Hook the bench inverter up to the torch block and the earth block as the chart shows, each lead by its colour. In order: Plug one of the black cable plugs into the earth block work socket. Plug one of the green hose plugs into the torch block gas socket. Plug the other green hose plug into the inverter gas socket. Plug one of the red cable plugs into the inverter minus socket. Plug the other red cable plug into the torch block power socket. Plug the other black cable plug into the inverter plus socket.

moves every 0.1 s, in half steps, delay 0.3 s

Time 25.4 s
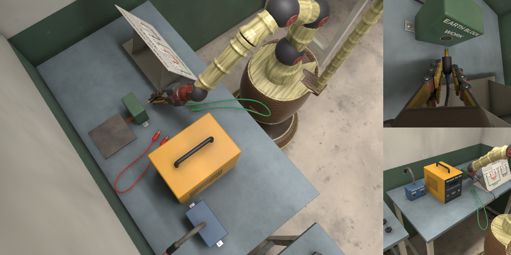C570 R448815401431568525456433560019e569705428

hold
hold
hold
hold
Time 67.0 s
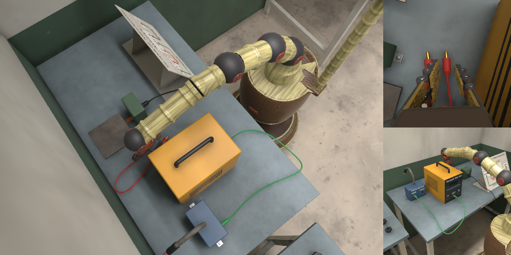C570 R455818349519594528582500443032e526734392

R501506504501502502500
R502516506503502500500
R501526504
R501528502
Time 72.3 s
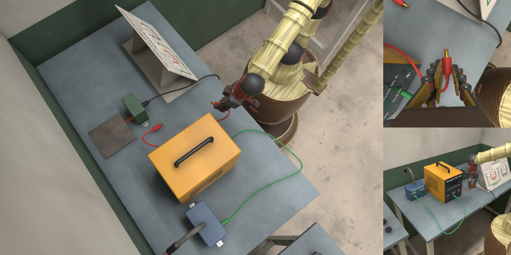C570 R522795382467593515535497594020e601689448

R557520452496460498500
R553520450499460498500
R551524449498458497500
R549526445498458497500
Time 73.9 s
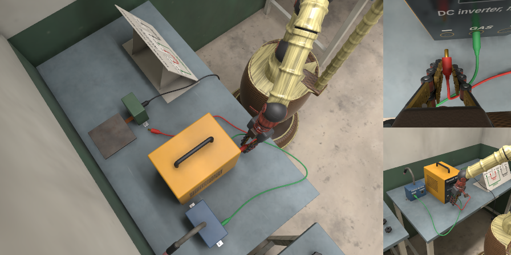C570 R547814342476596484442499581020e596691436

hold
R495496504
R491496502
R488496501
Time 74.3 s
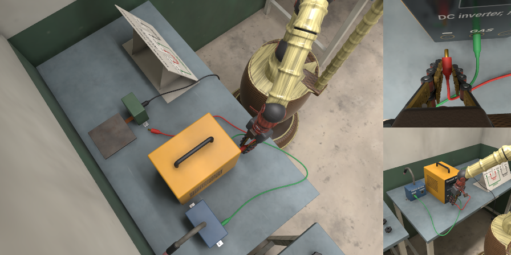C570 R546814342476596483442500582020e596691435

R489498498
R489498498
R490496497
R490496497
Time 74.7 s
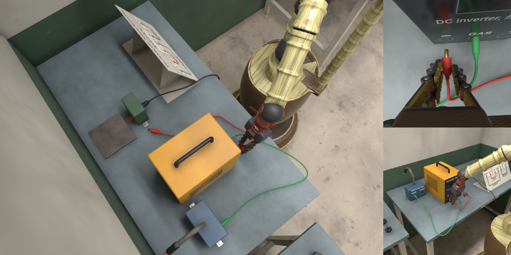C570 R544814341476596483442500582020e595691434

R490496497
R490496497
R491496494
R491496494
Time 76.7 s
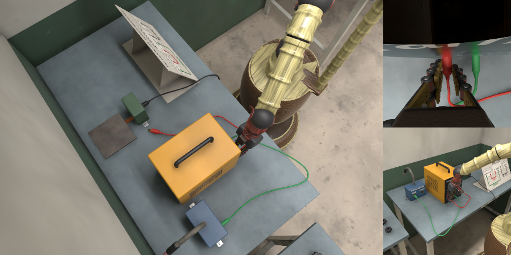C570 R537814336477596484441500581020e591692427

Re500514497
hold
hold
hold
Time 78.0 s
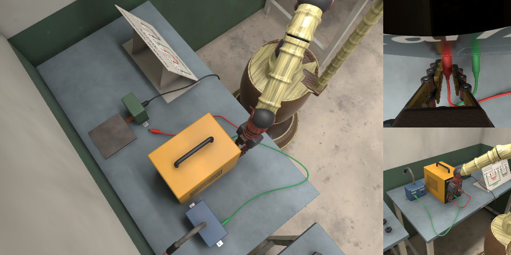C570 R537815336476596483442500581020e592693429

hold
hold
R504486505
R509466508
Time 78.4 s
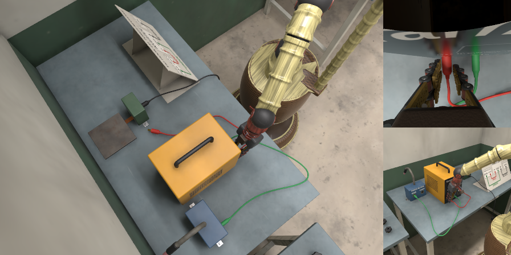C570 R537814337477596483441500581028e592693429

R506442521497504502500
R495430539495508504500
R476430561494512505500
R457438580491516504500
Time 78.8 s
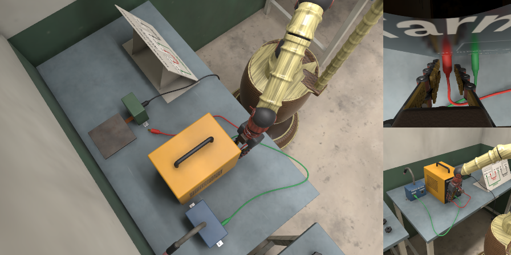C570 R538811337476596483442500581031e594692433

R444452592491518504500
R439466599491518504500
R436480601492516506500
R432492599492516506500
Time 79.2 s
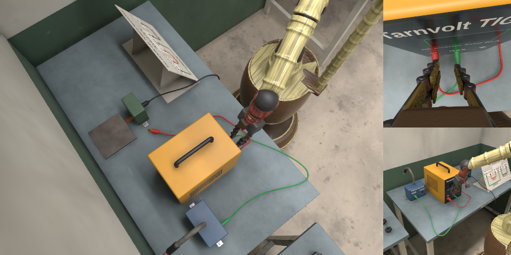C570 R534799348472594480448502585031e599690445

R423498591492516506500
R411502577492518503500
R397502550494518505500
R386500518494518505500
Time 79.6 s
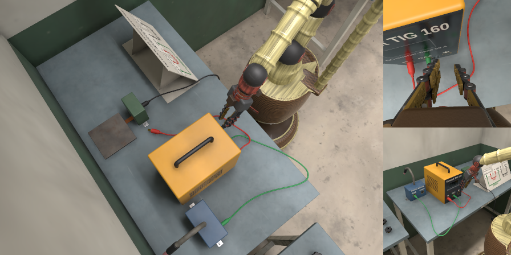C570 R521795369467591477458508591031e610691456

R382498494496520505500
R380496483498522507500
R382498476499524508500
R386504468499526508500
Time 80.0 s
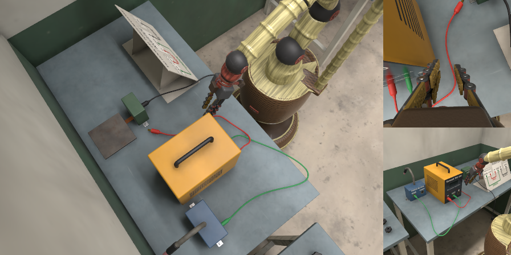C570 R500795377462589476469513594031e602690448

R394514462499526508500
R400526457502524509500
R422534463502520509500
R454538475502516506500
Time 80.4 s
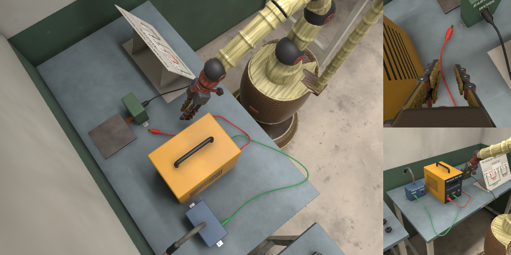C570 R480795373457588481482512598031e590691439

R481530492
R496514498
R500502500500500503500
hold
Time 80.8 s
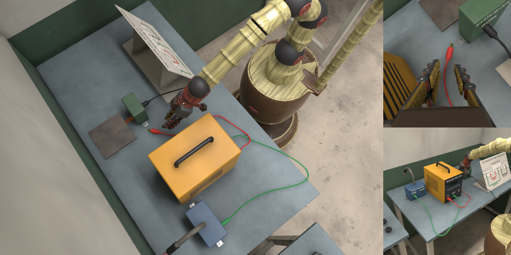C570 R464802367451587489496510599031e575695429

hold
hold
hold
R487502500497504500500
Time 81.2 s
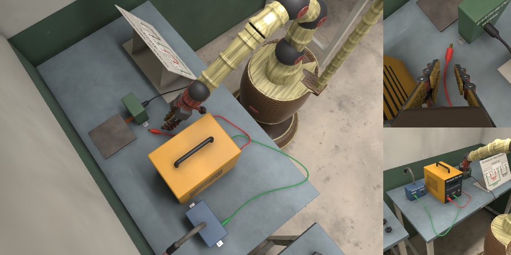C570 R463804366450586490497510599031e574696428

R472510499494510499500
R453524498493518498500
R446536498492526499500
R453542498492528499500
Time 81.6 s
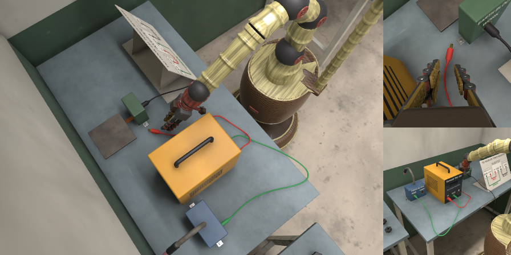C570 R462804366450586490498511599031e573697427

R468542497493526500500
R483532498497520502500
R494526499498512504500
R500512500
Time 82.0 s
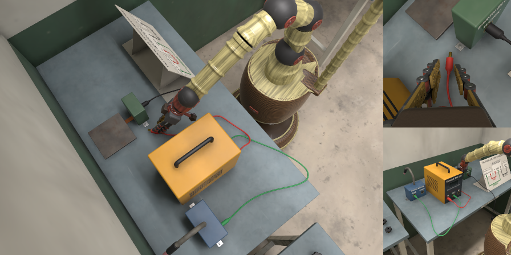C570 R452813365450586494516516597031e562703421

Re496516495
R501496502500500500500
hold
hold
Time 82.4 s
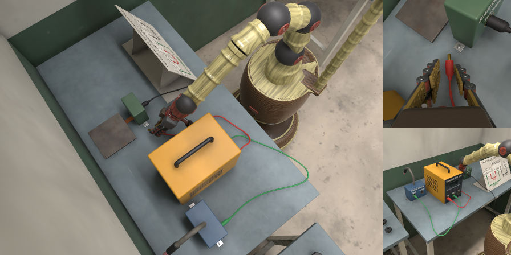C570 R450818365448586497523518596031e561705419

R500508503
R500516503501500502500
R501526504
R501526502
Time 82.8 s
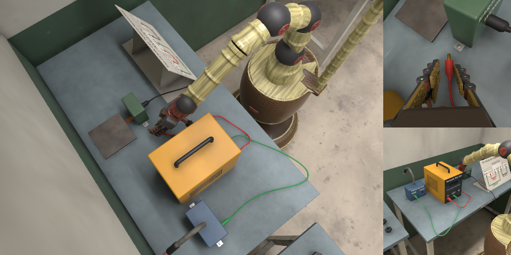C570 R450818365448586497523517596031e561706419

R501522502
R501514502
R501506502
hold
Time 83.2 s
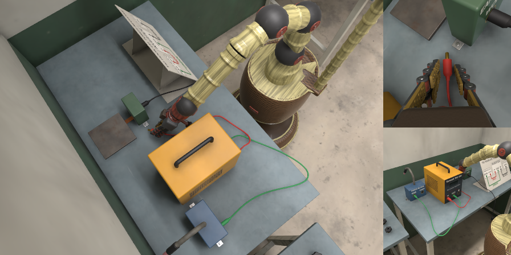C570 R450823365448585498523517596031e560708418

hold
R501500502500500500469
hold
hold
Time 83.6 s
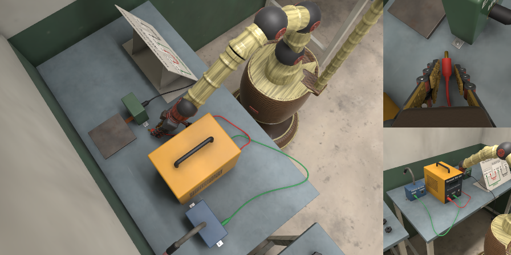C570 R450824365448585497523517596031e559709417

hold
hold
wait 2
R502500503
hold
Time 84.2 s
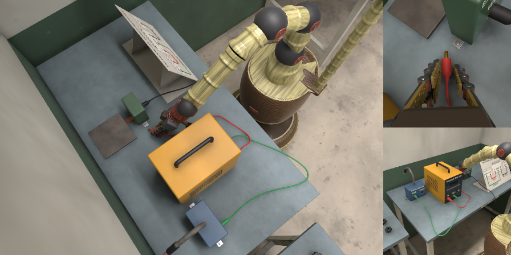C570 R450825365448585498523517596025e559709417

hold
hold
hold
R506482505500498500500
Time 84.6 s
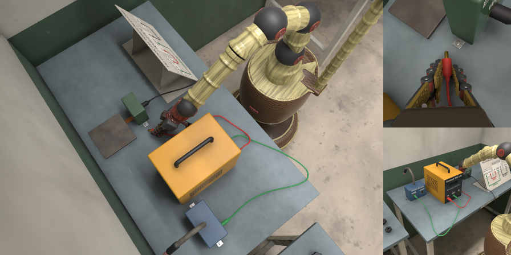C570 R450825365447585497523518596020e559709418

R512460509499494498500
R523434518498486497500
R540422530497480492500
R559422541497474492500
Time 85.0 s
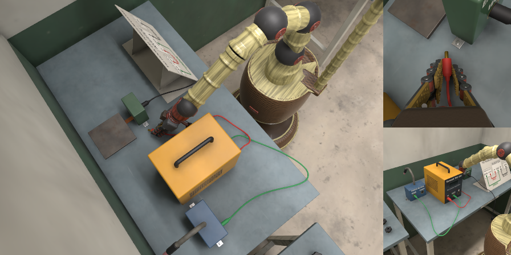C570 R450824365448585497523517596019e559708418

R575426549496470491500
R589438551498470491500
R596450551498472491500
R603464547500476493500
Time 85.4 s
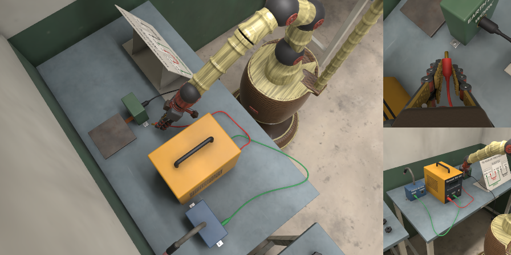C570 R459809371452587487509519598019e573696430

R607470545500478493500
R613476537501480494500
R616482530502480496500
R618488521504482495500
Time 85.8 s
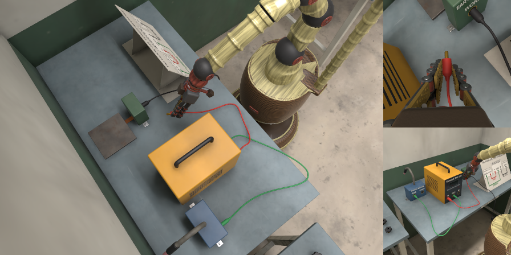C570 R479801381459588478491521597019e592691442

R620492512504484495500
R619494498502484496500
R619496485500484497500e562516559
R616498470502486496500e541516561
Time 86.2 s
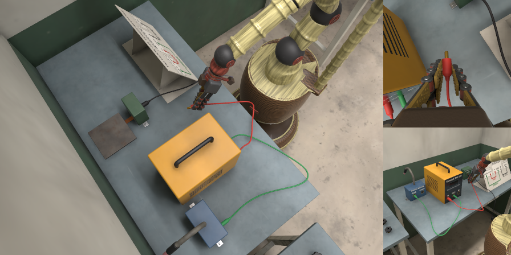C570 R502798386464589474480520596019e611691452

R613500460502488496500e517514560
R607500447503488498500e494508552
R603500437502488499500e474504542
R596502428502488499500e456500521
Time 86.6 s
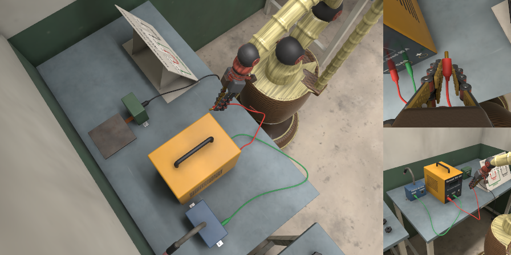C570 R525797382467590472471518594019e620694465

R590502420502488499500
R581500411502488499500
R572500406503488500500
R560502397501488502500
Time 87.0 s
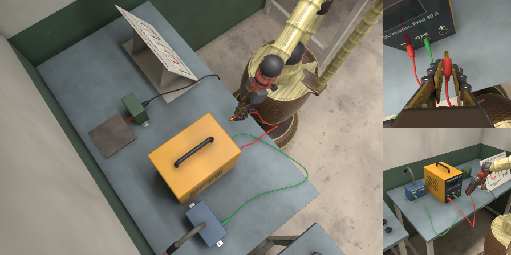C570 R542798370467590472465516592019e616694471

R548504391502490503500
R530504387501490504500
R513506385502490506500
R493510388500490507500
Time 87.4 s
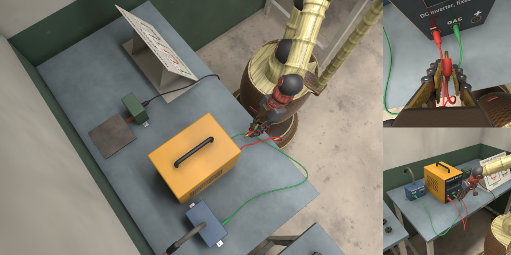C570 R555799352468591472458512590019e605692462

R474516389500490507500
R453520398500490507500
R438522404500490507500
R427524413499492508500
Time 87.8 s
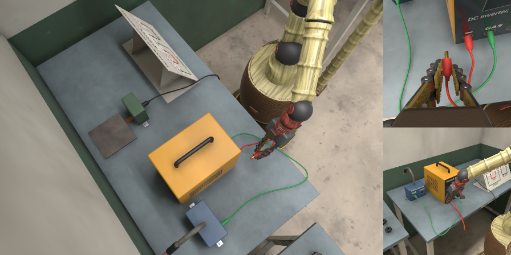C570 R558801329466590473452508587019e599692440

R420528417499494508500
R417528423499494508500
R415528427500494510500
R419524436499494508500
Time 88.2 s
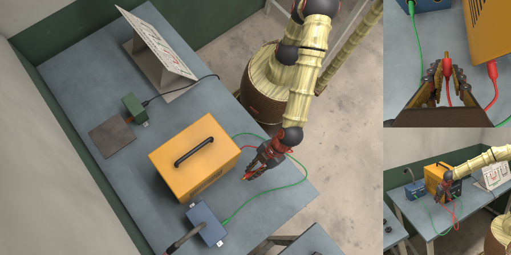C570 R547806309464589473446504584019e594695419

R428518444498496507500
R444508459
R462500473
R480496487
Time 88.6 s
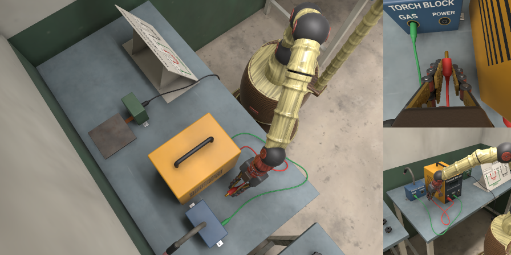C570 R529813293461588473443500582019e584703400

R492496496
hold
hold
hold
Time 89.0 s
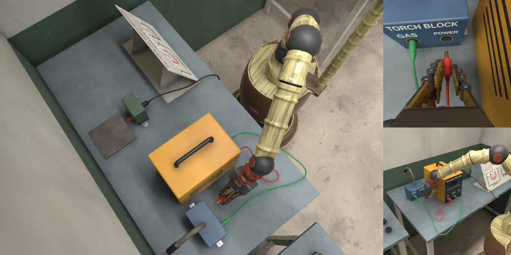C570 R522814288460587472443500582019e582705396

R498496501
R494496499
R490496497500500503500
R488498497
R489496496
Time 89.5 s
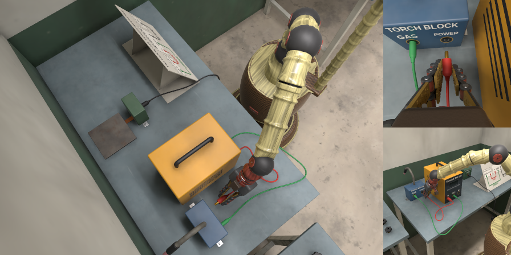C570 R521814288459587471442500582019e582705396

R489496496
R489496496
R489496496
R492496496
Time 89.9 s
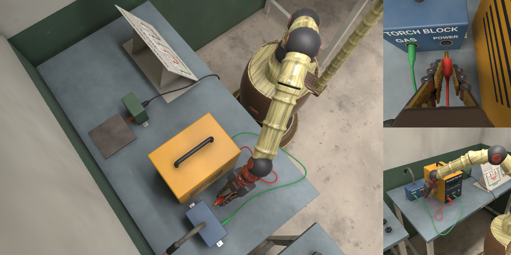C570 R519814287458586472443499582019e581706395

R492496496
R490496497
R489494496
R489494496
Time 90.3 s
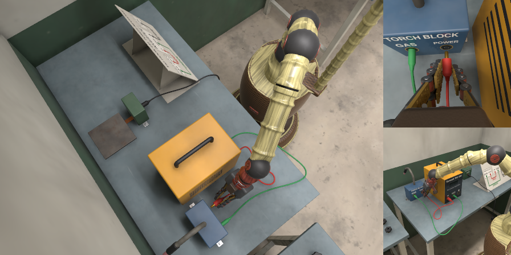C570 R517815285459586472442499582019e580707393

R491496494
R492498496
R490496497
R489494496
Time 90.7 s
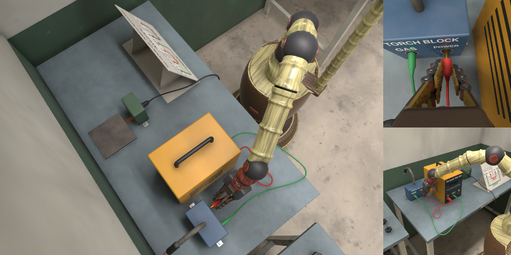C570 R516814284458586471442499582019e579708392

R488496494
R487496492
R488496491
R488496491
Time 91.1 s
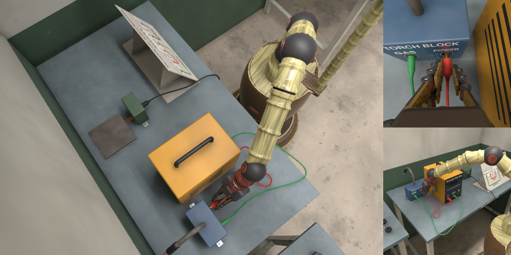C570 R514815283459587472443499582019e578708391

R486496491
R483496488
R480496487
R483496488
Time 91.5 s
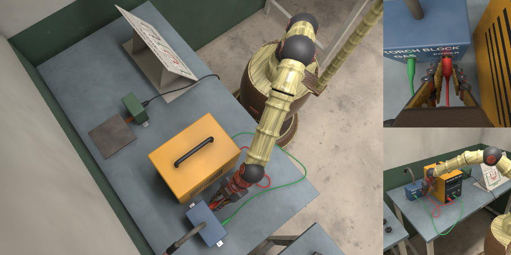C570 R513815282459587472443499582019e577709389

hold
hold
hold
R495496496
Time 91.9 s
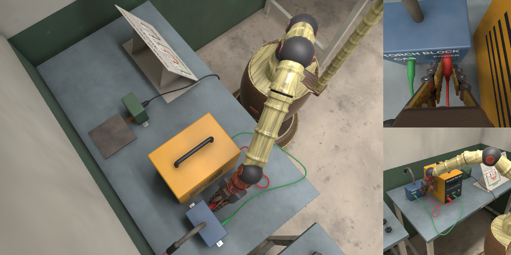C570 R512815282460587473442499582019e576710388

R502496503
R505496504
R504496505
hold
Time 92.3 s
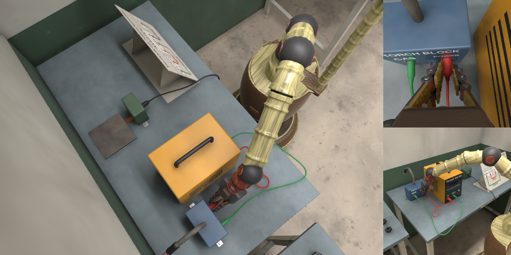C570 R512815282459587473443499582019e576710388

hold
hold
R504494505500500500510
hold
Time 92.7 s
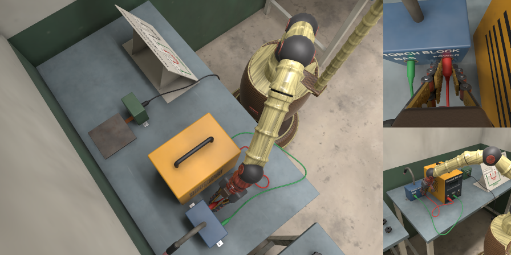C570 R512815282459586471443499582019e577709390

hold
hold
hold
R502496503
R498498501
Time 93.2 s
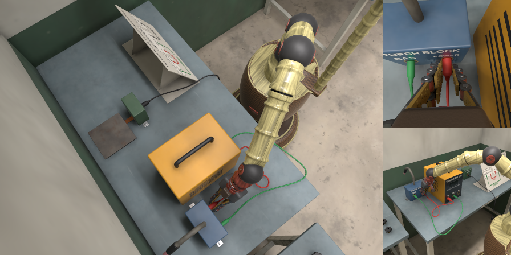C570 R512815282459586472443499582021e577709390

hold
R500492503
R509474508
R518454517
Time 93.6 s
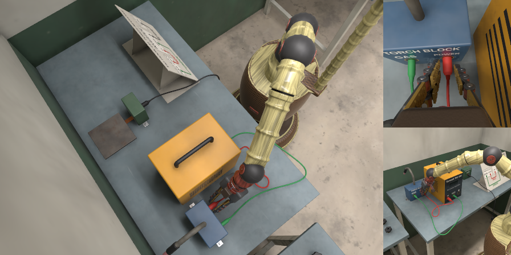C570 R513815282459586472442499582029e577709390

R536432531498500497500
R552424546495500494500
R567428562496502491500
R574440572497502492500
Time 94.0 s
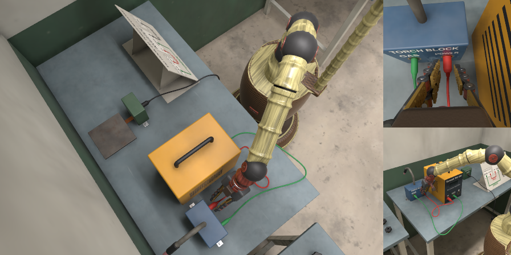C570 R515809284459586471442499582029e579707392

R579454575498502491500
R582464579498502491500
R578476587500504490500
R574486595500502490500
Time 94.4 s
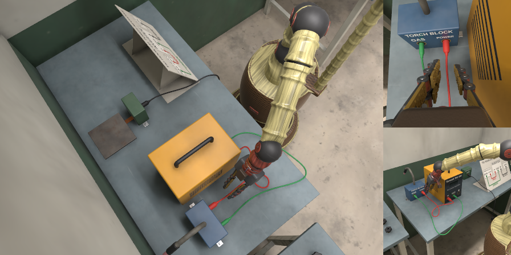C570 R528796295462587468443505582029e586698407

R557498605502502489500
R539506611503502490500
R512510616503502490500
R491510617504502489500
